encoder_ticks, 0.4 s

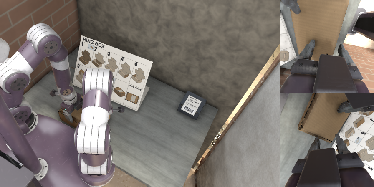R joints -29 -1 55 116 -27 -19 -83, 333 -4 991, 33 35 -88, 57 67 47, 54. L joints -18 16 31 134 -18 -6 -54, 282 107 967, 8 -6 -100, -100 0 -8, 81. Torso joints 801. Base. Camera -202 -430 2056, 56 24 -79, 49 -87 9
1723,2037,2671,3371,1746,1830,1101,54,1838,2226,2401,3570,1844,1980,1437,81,801,0,0,2048

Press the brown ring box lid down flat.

1723,2038,2670,3371,1745,1830,1102,54,1836,2234,2416,3555,1855,1979,1429,80,801,0,0,2048
